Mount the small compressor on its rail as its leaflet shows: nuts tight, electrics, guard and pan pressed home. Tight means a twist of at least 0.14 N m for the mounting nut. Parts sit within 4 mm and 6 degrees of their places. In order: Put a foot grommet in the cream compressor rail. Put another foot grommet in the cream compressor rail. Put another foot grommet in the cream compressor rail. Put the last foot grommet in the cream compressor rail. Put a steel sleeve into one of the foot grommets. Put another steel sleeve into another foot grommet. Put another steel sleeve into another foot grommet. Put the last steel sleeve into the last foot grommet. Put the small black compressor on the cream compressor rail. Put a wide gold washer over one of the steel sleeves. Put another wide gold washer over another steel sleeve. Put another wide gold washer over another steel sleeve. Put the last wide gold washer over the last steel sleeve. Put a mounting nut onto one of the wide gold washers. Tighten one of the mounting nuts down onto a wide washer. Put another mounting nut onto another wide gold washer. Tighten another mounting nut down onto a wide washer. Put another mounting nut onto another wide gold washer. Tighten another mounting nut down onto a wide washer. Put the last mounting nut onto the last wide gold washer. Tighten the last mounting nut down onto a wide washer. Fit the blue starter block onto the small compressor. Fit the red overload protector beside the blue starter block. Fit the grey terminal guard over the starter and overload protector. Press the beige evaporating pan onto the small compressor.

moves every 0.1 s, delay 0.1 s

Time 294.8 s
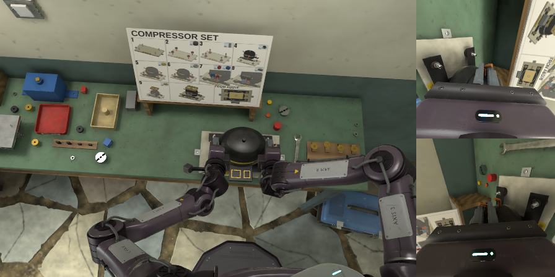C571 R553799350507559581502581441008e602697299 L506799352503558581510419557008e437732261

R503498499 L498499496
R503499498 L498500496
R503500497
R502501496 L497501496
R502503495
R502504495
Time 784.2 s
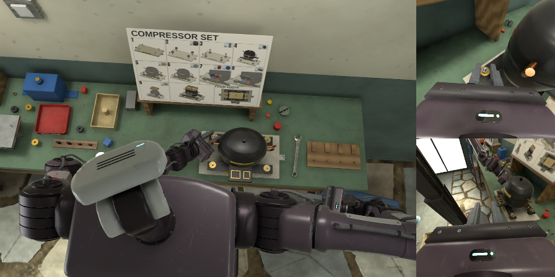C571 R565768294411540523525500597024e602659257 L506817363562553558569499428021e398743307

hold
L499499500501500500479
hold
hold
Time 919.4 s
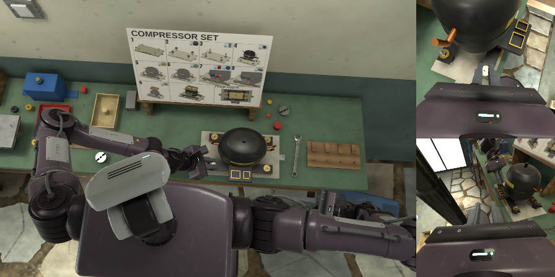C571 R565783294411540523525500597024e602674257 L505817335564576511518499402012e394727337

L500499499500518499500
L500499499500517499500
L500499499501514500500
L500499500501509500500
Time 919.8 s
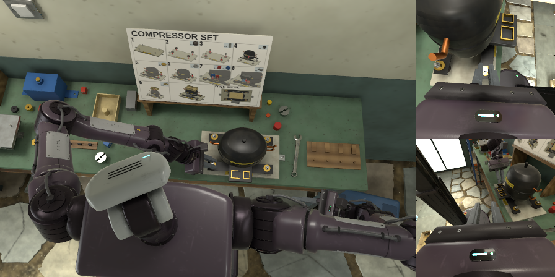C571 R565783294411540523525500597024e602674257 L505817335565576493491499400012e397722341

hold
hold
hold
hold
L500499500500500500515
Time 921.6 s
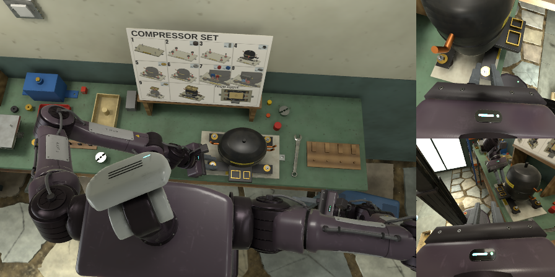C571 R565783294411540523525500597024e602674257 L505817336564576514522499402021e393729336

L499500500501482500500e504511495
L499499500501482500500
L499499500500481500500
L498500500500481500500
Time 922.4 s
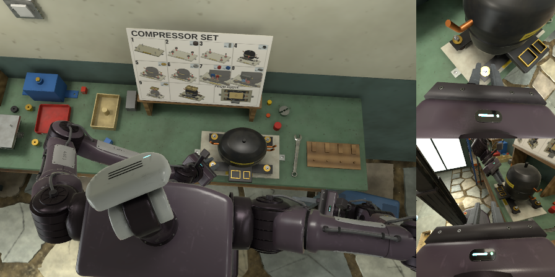C571 R565783294411540523525500597024e602674257 L505817337546576546571500430021e399741330

L498500500500482500500
L498499500501482500500
L498499499501481500500
L498499499500481500500
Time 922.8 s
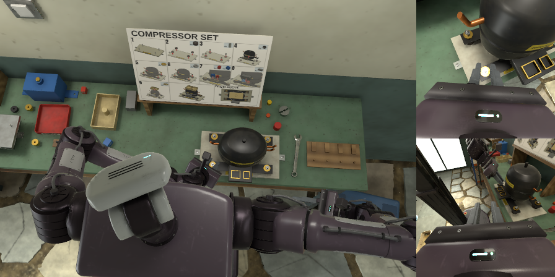C571 R565783294411540523525500597024e602674257 L504817337531576558588500453021e407745328

L498499499500482500500
L498499499500482500500
L498500500501482500500
L498500500501482500500
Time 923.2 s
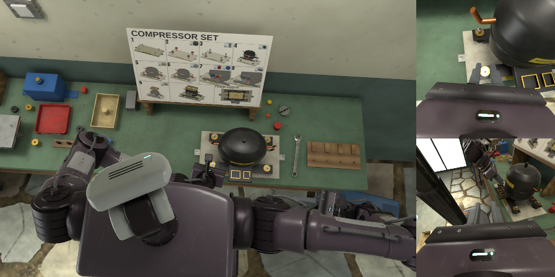C571 R565783294411540523525500597024e602674257 L504817337513576564598500480021e416749325

L498499499500481500500
L498499499500481500500
L498499499500483501500
L498499499500486500500
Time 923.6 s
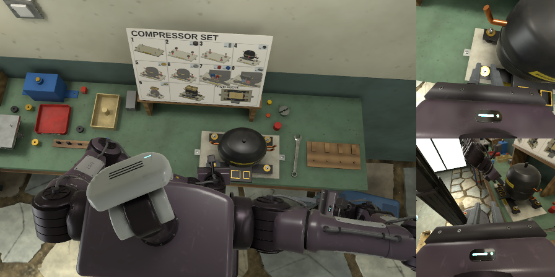C571 R565783294411540523525500597024e602674257 L503817337494576565600500509021e424752321

L498500499500491500500
L499499499500496500500
L499499499
hold
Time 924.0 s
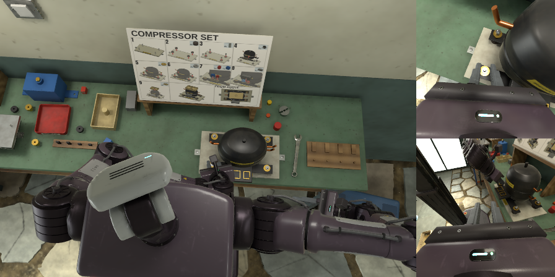C571 R565783294411540523525500597024e602674257 L503817337487576564598500520021e426753320

L499500499500500500479
hold
L499499499
hold
hold
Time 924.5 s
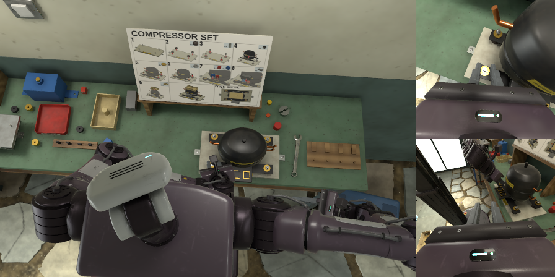C571 R565783294411540523525500597024e602674257 L503817337486576564598501521013e426753320

hold
hold
hold
L500499500501503500500
L501499500501507500500
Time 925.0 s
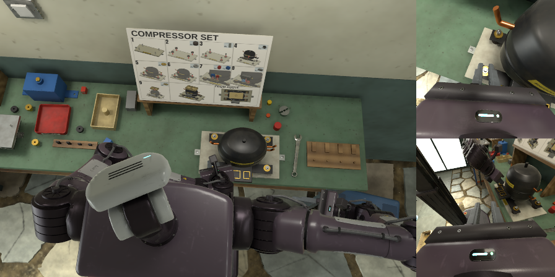C571 R565783294411540523525500597024e602674257 L503817337487576564598501520012e426753320

L501499500500512500500
L501499500500515499500
L501499500500517499500
L501499499500517500500
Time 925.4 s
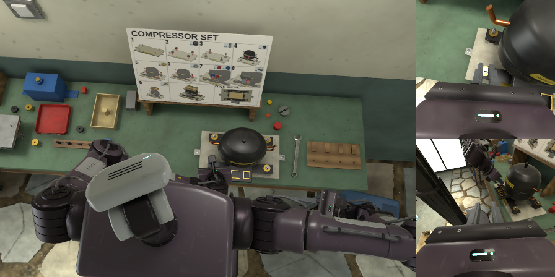C571 R565783294411540523525500597024e602674257 L503817337497576565600500504012e421751322

L501499499501517500500
L501499499501517500500
L501499499500517500500
L501499499500517500500e483495503
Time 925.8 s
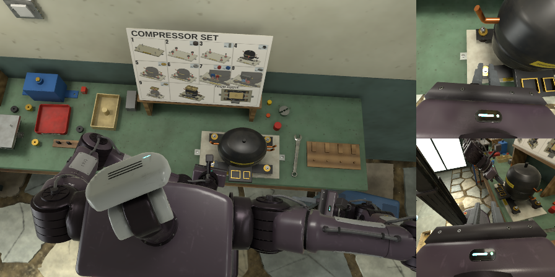C571 R565783294411540523525500597024e602674257 L504817337516576563597500475012e412747327

L501499499500517500500e483495502
L501499499500518499500e483493503
L501499499500518499500e483492504
L501499499500517500500e484492504
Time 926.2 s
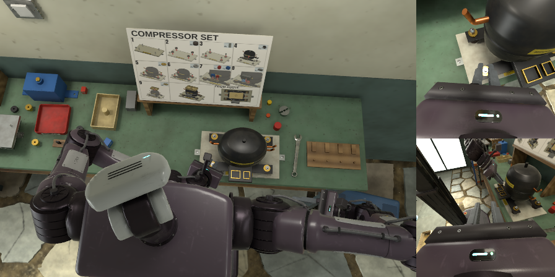C571 R565783294411540523525500597024e602674257 L504817337532576557587500451012e404744328

L501499499500516500500e486492504
L501499499500514499500e488492503
L501499499501510499500e493494502
Le497497502
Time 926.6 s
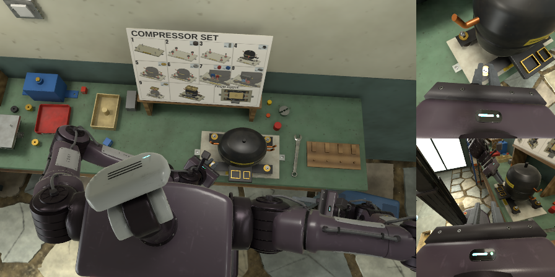C571 R565783294411540523525500597024e602674257 L504817337542576549576500435012e400742329

hold
L500499499500502500500
hold
hold
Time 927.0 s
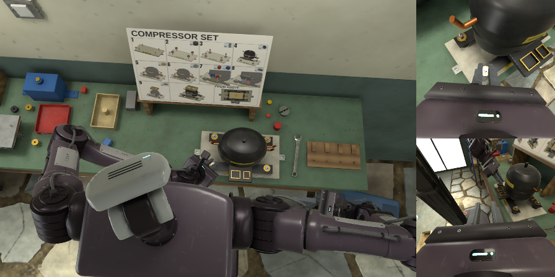C571 R565783294411540523525500597024e602674257 L505817337544576548573500432012e399741329

hold
hold
L500499500500505499500
L501499499500509499500
L501499499500510500500
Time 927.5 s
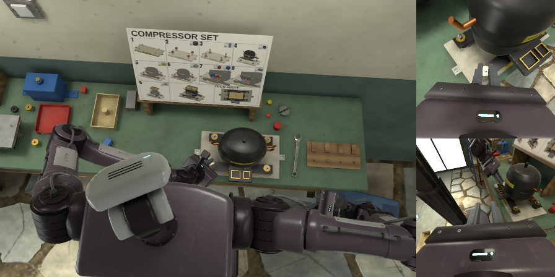C571 R565783294411540523525500597024e602674257 L505817337547576545569500428012e398740330

L501499499500510500500
L500499499501507499500
hold
hold
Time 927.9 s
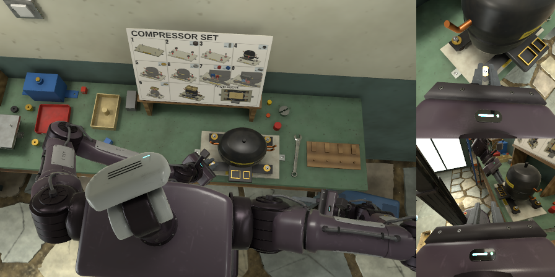C571 R565783294411540523525500597024e602674257 L505817336551576541564500423012e396739330

L500499499500502500515
L500499499500501500510
hold
hold
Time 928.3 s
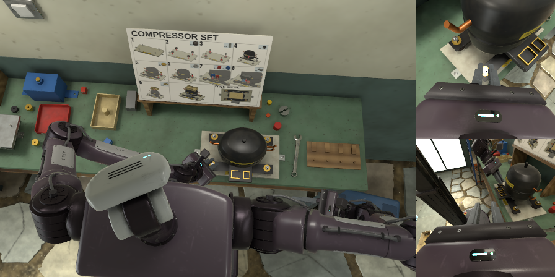C571 R565783294411540523525500597024e602674257 L505817336550576541563500423012e396739331

hold
hold
hold
hold
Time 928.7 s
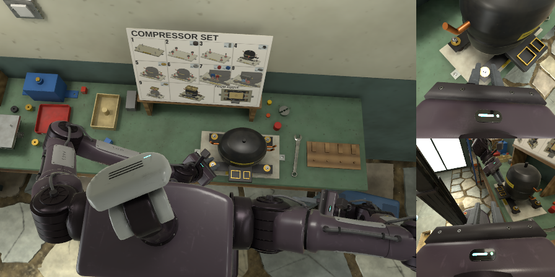C571 R565783294411540523525500597024e602674257 L505817336551576541563500422022e396738331

hold
L495495497
L491490494500501500500
L485484492500503500500
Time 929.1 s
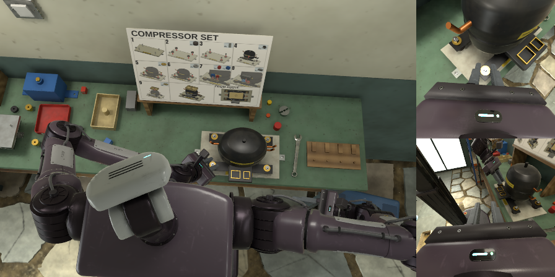C571 R565783294411540523525500597024e602674257 L503815335551576540562500422022e394737331

L478480492500505500515
L472483496500508499500
L468489501500512499500
L467493506500515499500
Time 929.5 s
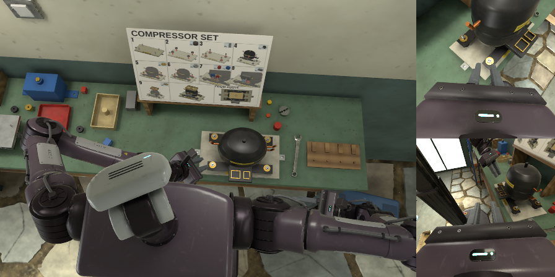C571 R565783294411540523525500597024e602674257 L492808334556575534552500414022e381727330

L466494508500517500500
L467495507500517500500
L467496506500516499500
L467496506500516499500
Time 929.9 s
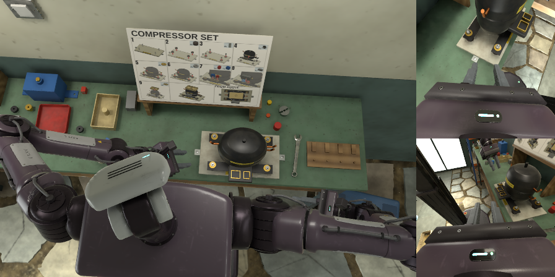C571 R565783294411540523525500597024e602674257 L477806338564575518528500404037e367715325

L466496507500516500500
L466496507500516500500
L466496507500516499500e486486486
L464498507500516499500e489489488
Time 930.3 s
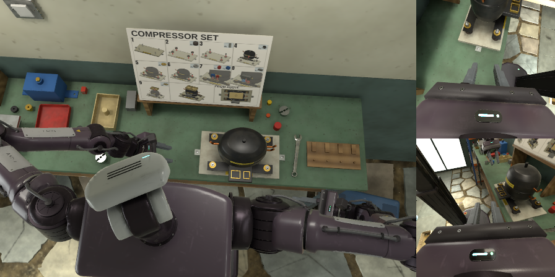C571 R565783294411540523525500597024e602674257 L462804341567574502504500400037e359706318

L463500509500515500500
L461503511500514500500
L459505512500514500500
L459506512500514500500
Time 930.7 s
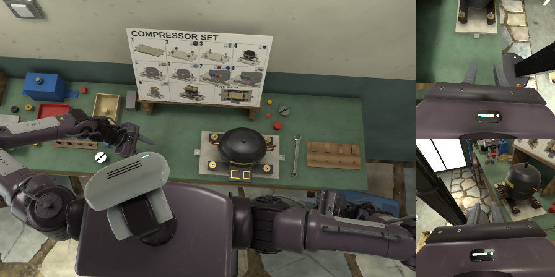C571 R565783294411540523525500597024e602674257 L445805346566574488481500402037e356702316

L459507512500513500500
L460507512500513500500
L459507513500513501500
L459507513500513501500
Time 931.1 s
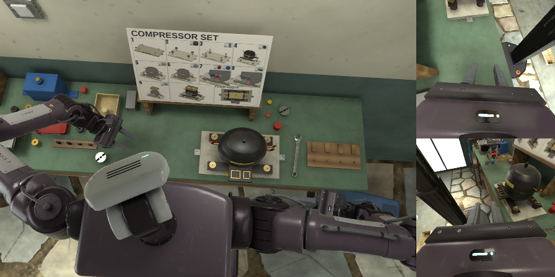C571 R565783294411540523525500597024e602674257 L427808352562574474462500408037e359700320

L459508511500512500500
L462511510500509500500
L466513509500505500500
L474511506500503501500
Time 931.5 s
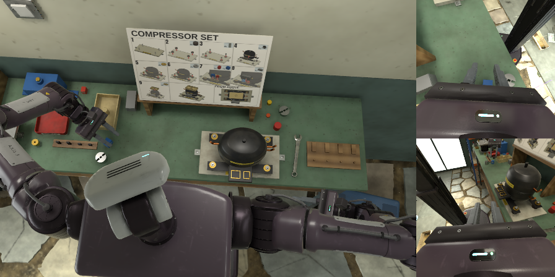C571 R565783294411540523525500597024e602674257 L410813357558574466449500414037e365700327

L483507502
L493503500
L498501499500500500500
hold
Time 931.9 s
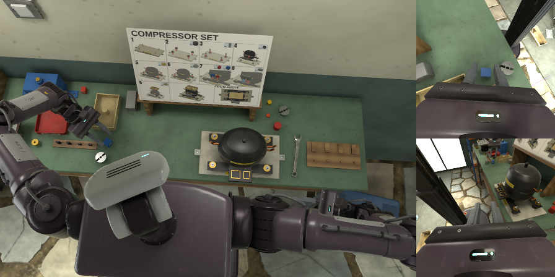C571 R565783294411540523525500597024e602674257 L405815358557574465448500415037e367700329

hold
L499501499
L499504498500499500500
L499507497
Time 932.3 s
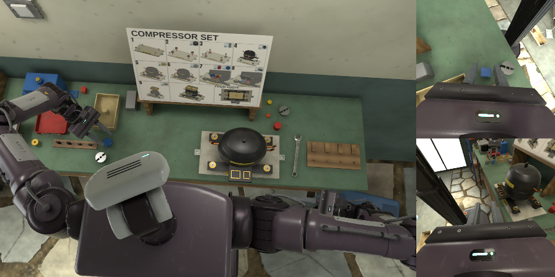C571 R565783294411540523525500597024e602674257 L405816358557574465448500414037e367701329

L499509498500499500500
L499510499
L500511498500499500500
L500510499
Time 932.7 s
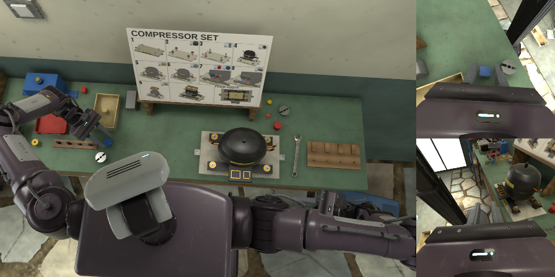C571 R565783294411540523525500597024e602674257 L405821357558574466450499414037e368704330

L499509499
L499507499
L500505498
L500502499
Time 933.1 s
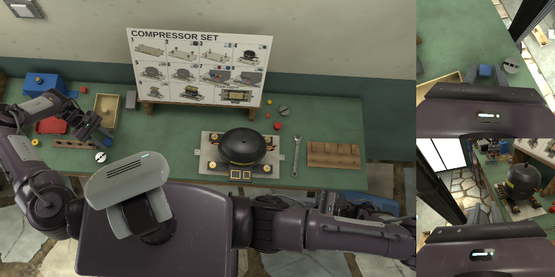C571 R565783294411540523525500597024e602674257 L405824357558574466450499414037e370707330

hold
hold
L499499499500500500463
hold
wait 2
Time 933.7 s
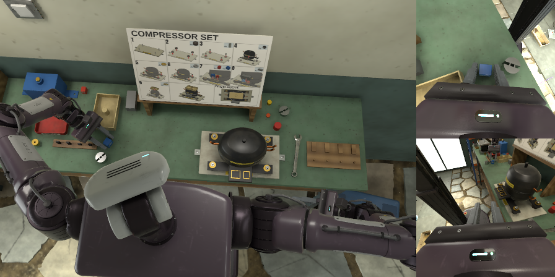C571 R565783294411540523525500597024e602674257 L405824357558574466450499413032e370707330

hold
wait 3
L500500499
Le503497503
hold
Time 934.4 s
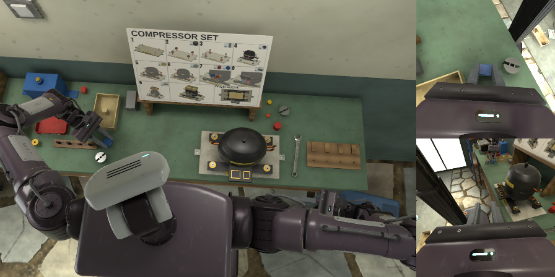C571 R565783294411540523525500597024e602674257 L405824357558574466450499413027e370706331

L500497499
L501490499
L503482498500499500500
L508476496500496500500
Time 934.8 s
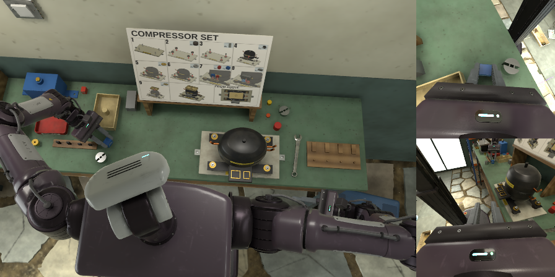C571 R565783294411540523525500597024e602674257 L406821357558574466450499413027e368702330

L514476493500493500500
L522483491500488499500e478496478
L527489490500485499500e476506471
L527491489500484500500e479507472
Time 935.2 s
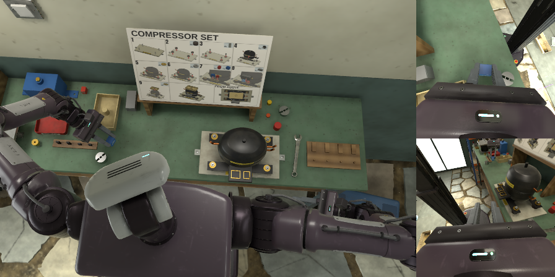C571 R565783294411540523525500597024e602674257 L414813354562574475463499407027e359699320

L527492489500484500500e483506474
L527493489500484500500e485507474
L527493489500483499500e488506477
L527491490500483499500
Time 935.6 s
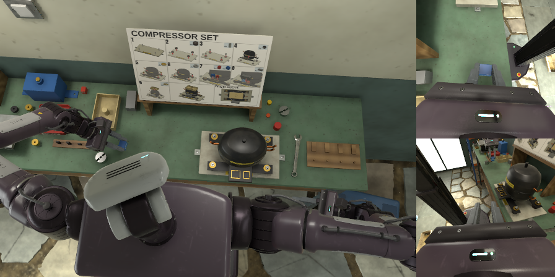C571 R565783294411540523525500597024e602674257 L426810350566574491487499401027e352702308

L527492489500484500500
L527494489500484500500
L527493489501483500500
L527493488501483500500
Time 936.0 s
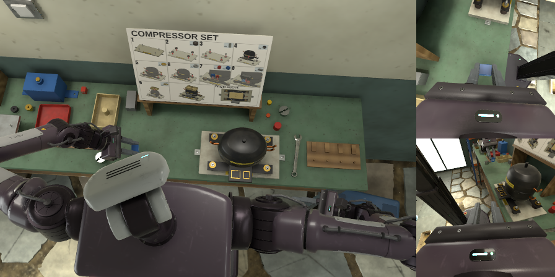C571 R565783294411540523525500597024e602674257 L439807345566574508513499401027e350703303

L527493488500483499500
L526493488500484499500
L527494489500484500500
L529495489500484500500
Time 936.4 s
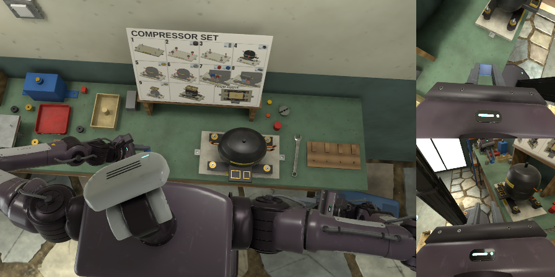C571 R565783294411540523525500597024e602674257 L451804341562574525538499408027e351707304

L531496489501484500500e514519521
L531497490501484500500
L532498491500484500500
L532498490500483500500
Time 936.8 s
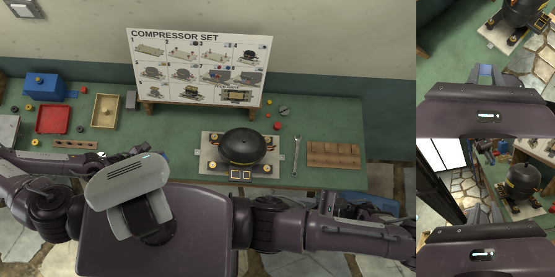C571 R565783294411540523525500597024e602674257 L465802336554574540560499420027e359718314

L532498490501483500500
L532497490501483500500
L531497490500483500500e555536523
L531498490500484500500
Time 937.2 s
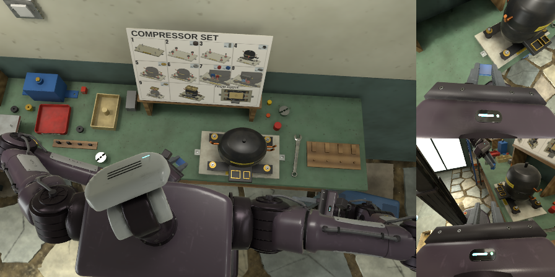C571 R565783294411540523525500597024e602674257 L480802332542574552579499439027e379735323

L532499490501484501500
L532498490501484501500
L531497490501484500500
L531497490500483500500
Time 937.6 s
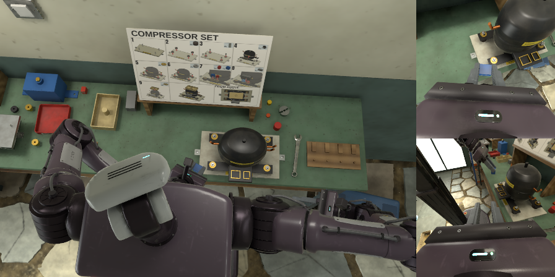C571 R565783294411540523525500597024e602674257 L495801328528574561592499460027e416737335

L531497490500484501500
L533497491500486500500e540513483
L535499495500489500500e528518478
L537503500500492500500e521521474
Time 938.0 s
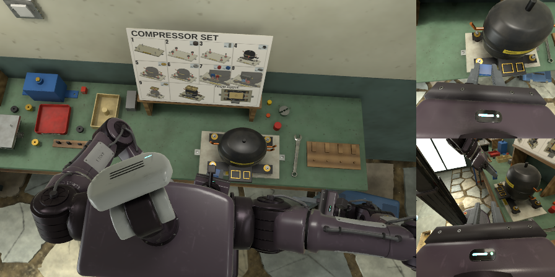C571 R565783294411540523525500597024e602674257 L508800325514574566598499480027e433740332

L532505502500495500500
L522506501500498499500
L512505500500500499500
L503502500
